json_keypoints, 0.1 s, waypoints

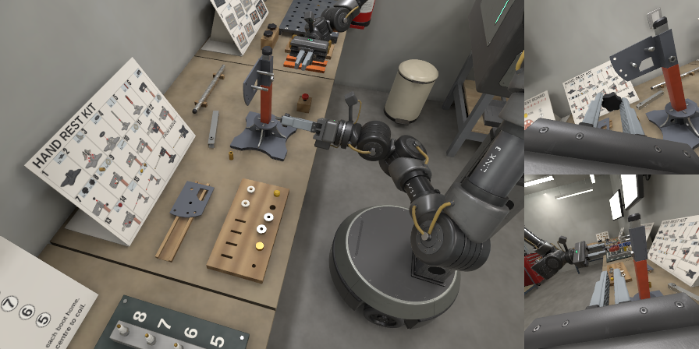R 538 -11 225, 1 100 0, 100 -1 0, 10. L 502 240 226, 100 0 0, 0 -79 -61, 31. Base. Camera 364 856 771, 20 -61 -77, -95 -33 1
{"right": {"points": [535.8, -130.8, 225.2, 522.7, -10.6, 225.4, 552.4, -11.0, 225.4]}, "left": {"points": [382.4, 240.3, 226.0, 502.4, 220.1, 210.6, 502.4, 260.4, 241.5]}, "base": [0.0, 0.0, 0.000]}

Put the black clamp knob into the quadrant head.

{"right": {"points": [535.7, -130.2, 226.3, 522.7, -10.0, 225.4, 552.6, -10.5, 225.0]}, "left": {"points": [382.6, 222.0, 225.6, 502.6, 206.1, 219.2, 502.6, 237.9, 232.6]}, "base": [-0.6, 0.0, 0.000]}
